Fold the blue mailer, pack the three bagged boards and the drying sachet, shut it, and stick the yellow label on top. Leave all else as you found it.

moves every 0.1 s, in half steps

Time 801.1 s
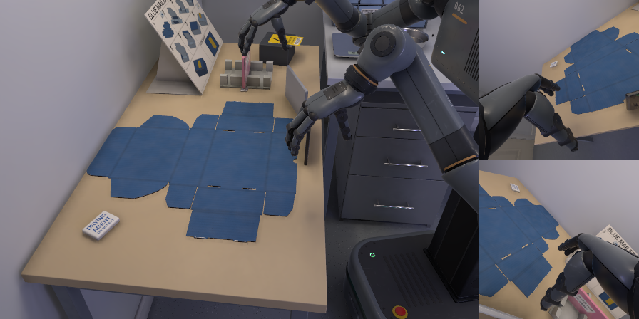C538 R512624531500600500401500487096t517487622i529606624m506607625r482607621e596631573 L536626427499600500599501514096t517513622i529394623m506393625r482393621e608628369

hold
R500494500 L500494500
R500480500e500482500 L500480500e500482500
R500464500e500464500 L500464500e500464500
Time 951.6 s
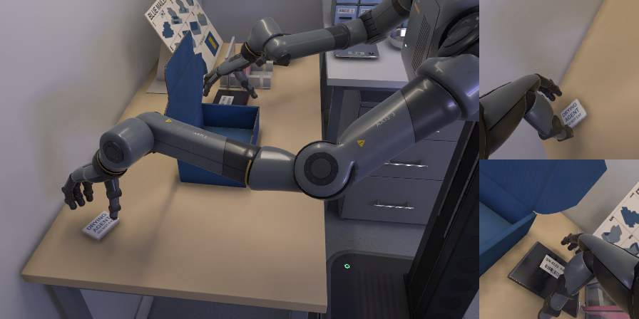C538 R487662533498600500402498517096t516472615i531620615m506621616r481621612e596622561 L419657411487598483584502446069t516496623i527411625m506411625r484411621e531611382

R499510502
R497518500t500505501r500496503
R497522500t500504502i500496502m500498500
R497524500t500501500i500499500
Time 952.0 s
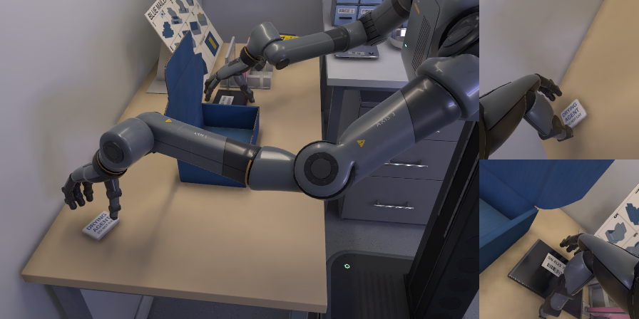C538 R486665533498600500402498517096t517478617i530615619m506616619r481616615e596623560 L419657411487598483584502446069t516496623i527411625m506411625r484411621e531611382

R498522499
R500518500m500501500
R500514500
R500510500
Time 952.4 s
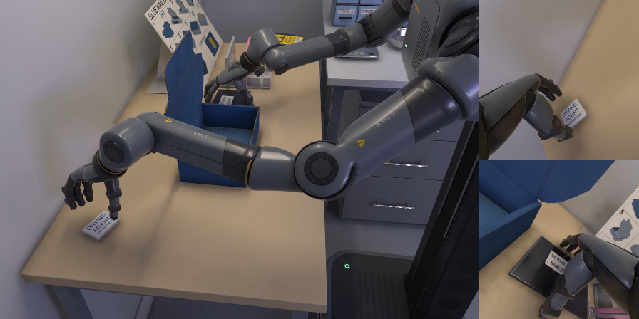C538 R486670533498600500402498517096t517479617i530615618m506617619r481616616e596624559 L419657411487598483584502446069t516496623i527411625m506411625r484411621e531611382

R500508500
Re500498503
hold
hold
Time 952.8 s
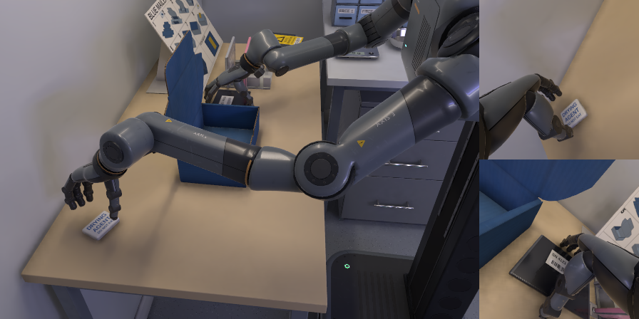C538 R486671533498600500402498517096t517478617i530615618m506617619r481616616e596624559 L419657411487598483584502446069t516496623i527411625m506411625r484411621e531612382

hold
R500500500
R500502500
R500504500
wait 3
Rt500505503i499495503m500495503r501495503
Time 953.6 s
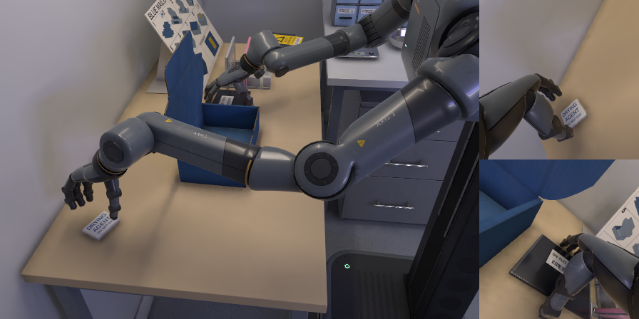C538 R486671533498600500402498517096t517478617i530615618m506617619r481616616e596624559 L419657411487598483584502446069t516496623i527411625m506411625r484411621e531612381

hold
Rt500503502i499495503m500495503r501495503
Rt500500499i499495503m500495503r500495503
Rt500499499i499495503m500495503r500495502
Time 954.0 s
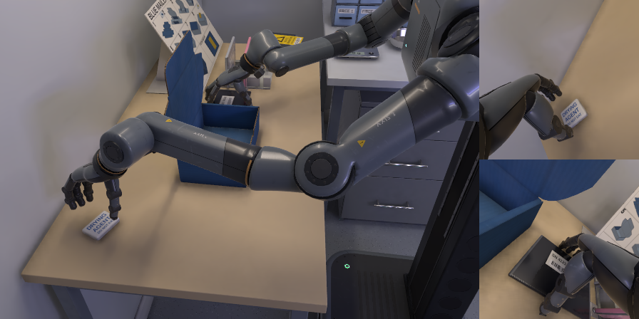C538 R486671533498600500402498517096t517481619i530610621m506613622r482611619e596624559 L419657411487598483584502446069t516496623i527411625m506411625r484411621e531611381

R502504501500502500500i499494503m500494503r500495502
R503504500t500504502i499494502m500493502r500495501
Ri500499500m500492501r501494500
Rt501500500i500502499
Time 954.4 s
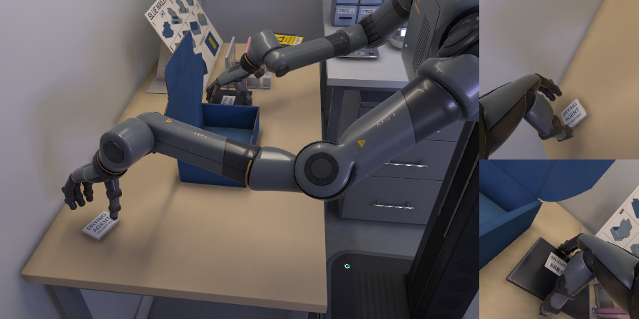C538 R485670533497600501402497518096t517481619i529605624m506608624r482604621e597625559 L419657411487598483584502446069t516496623i527411625m506411625r484411621e531612381

Rr500501500
Rt500499499m500496501
Rm500493501
hold
Rm500493501
Rm500493500
hold
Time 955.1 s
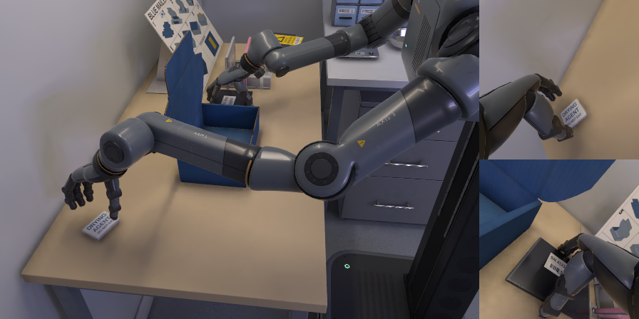C538 R485670533497600501402496518096t517479617i529604624m506603624r482605621e597625559 L419657411487598483584502446069t516496623i527411625m506411625r484411621e531612381

Rt500502501i500499500m500498501
Rt500508503i500497501m500498501r500499500
Rt500514505i500494502m500496502r500498501
Rt500516505i500493502m500494501r500497501
Ri500491502m500493501
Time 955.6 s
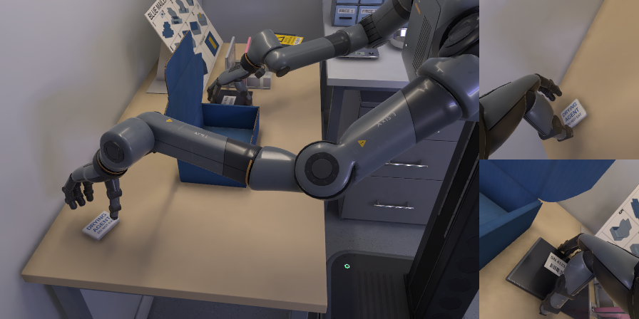C538 R486670533497600501402497518096t517482619i529603624m506604624r482604621e597625559 L419657411487598483584502446069t516496623i527411625m506411625r484411621e531612382

R499506502t500513503m500492501
hold
Rt500512503m500491501
R502504501
hold
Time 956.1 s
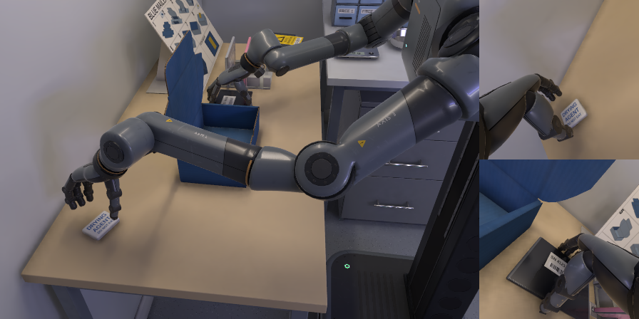C538 R486670533498600501402498518096t517483620i529604624m506604624r482604621e597624559 L419657411487598483584502446069t516496623i527411625m506411625r484411621e531612382

hold
R500502500t499511502i499490503
R500494500
R500486500
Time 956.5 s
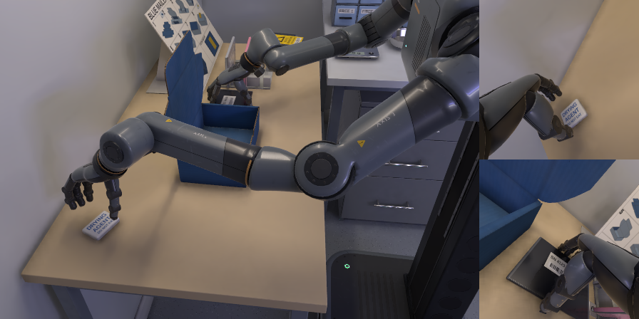C538 R486669533498600500402498518096t517484620i529604624m506604624r482604621e596624559 L419657411487598483584502446069t516496623i527411625m506411625r484411621e531612381

R499474502
R500462500
R500458500
R502466501t500510503i500494501m500495500
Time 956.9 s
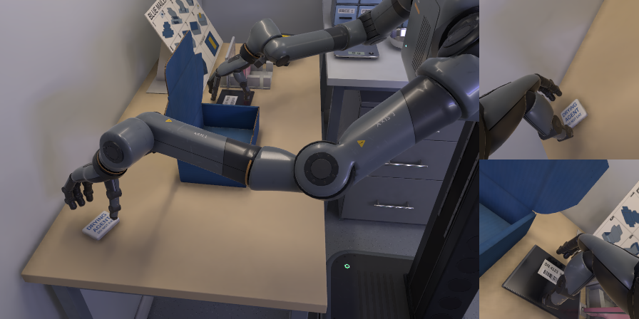C538 R486663533498600500402498518086t516493622i528595627m506596625r482602622e596623560 L419657411487598483584502446069t516496623i527411625m506411625r484411621e531612381

R500480500
R500492500t501493500i500504498m500496500r500497499
R500498500t500492499m500495500
Rt500499500i500503498m500495500r500497499
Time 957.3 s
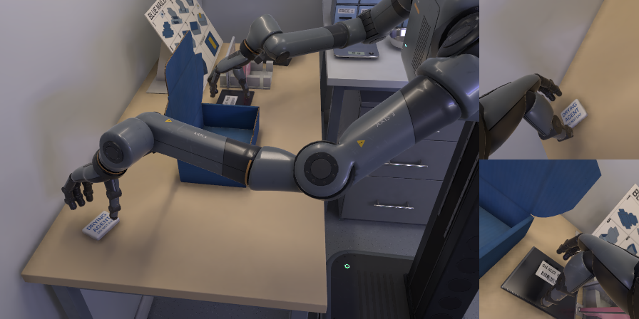C538 R486660533498600500402498518087t517490623i528596625m506590625r483599621e595622561 L419657411487598483584502446069t516496623i527411625m506411625r484411621e531612381

Rt500508501i500499499m500495500r500495500
R500500500i500497500m500495500r500495500
Rt500505500i500496500m500495500r500495500
R500498500500498500500t500503500i500496500m500495500r500495500
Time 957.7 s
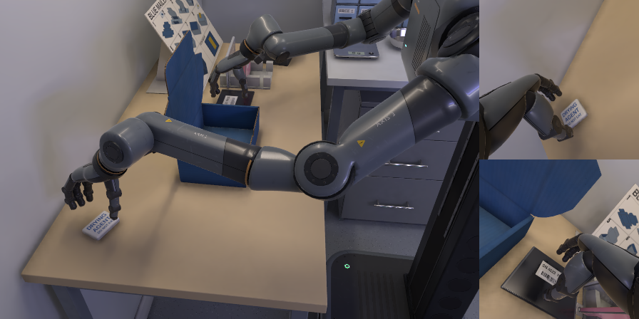C538 R486660533498600500402498518073t517499624i528592625m506584625r483593621e595622561 L419657411487598483584502446069t516496623i527411625m506411625r484411621e531612381

Rt500504500i500496500m500495500r500495500
Rt500504500i500496500m500495500r500495500
Ri500496500m500495500r500495500
Rt500503500i500496500m500494500r500495500
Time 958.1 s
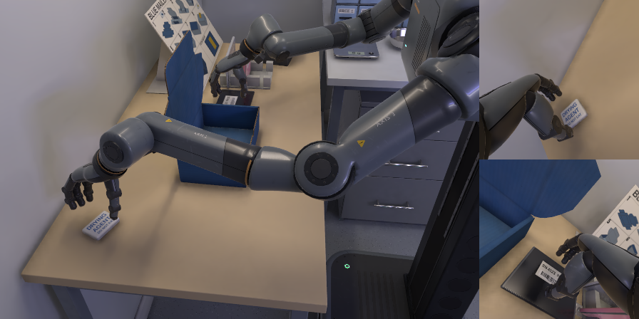C538 R486660533498600500402498517064t517503624i527588625m506579625r484588621e595622561 L419657411487598483584502446069t516496623i527411625m506411625r484411621e531612381

Rt500503500i500496500m500494500r500495500
Rt500503500i500496500m500494500r500495500
Rt500504500i500496500m500494500r500495500
Rt500504500i500495500m500494500r500495500
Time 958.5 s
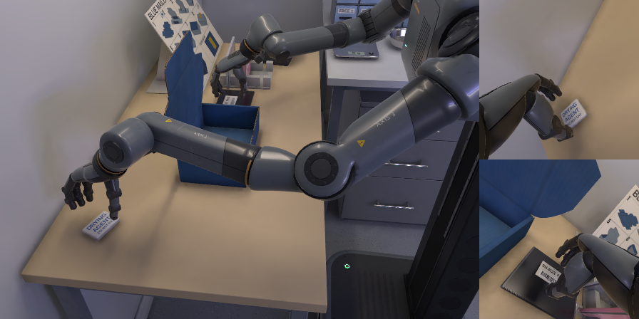C538 R486660533498600500402498517053t517507624i527582625m506570625r484581621e595622561 L419657411487598483584502446069t516496623i527411625m506411625r484411621e531612381

Rt500504500i500495500m500494500r500495500
Rt500504500i500495500m500494500r500495500
Rt500504500i500495500m500494500r500495500
R500500500t500505500i500495500m500494500r500495500
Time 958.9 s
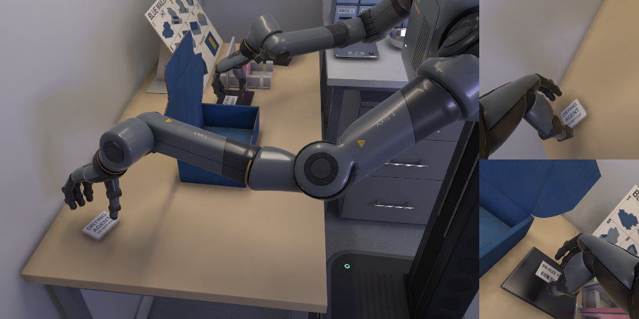C538 R486660533498600500402498517041t517512624i526576625m506563625r485575621e595622561 L419657411487598483584502446069t516496623i527411625m506411625r484411621e531612381

Rt500505500i499494500m500494500r500495500
Rt500506500i499494500m500494500r500495500
R500500500t500506500i499494500m500494500r500495500
Rt500506500i499494500m500494500r500495500
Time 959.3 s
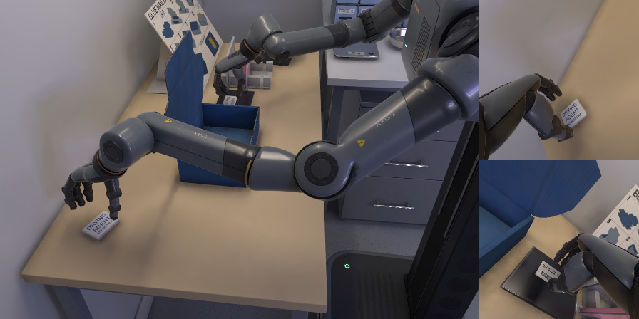C538 R486660533498600500402498517027t517519624i525569625m506555625r486568621e595622561 L419657411487598483584502446069t516496623i527411625m506411625r484411621e531612381

Rt500506500i499494500m500495500r500495500
Rt499507500i499494500r500495500
Rt499507500i499494500r500495500
Rt500507499i499494499m500500499r500495500
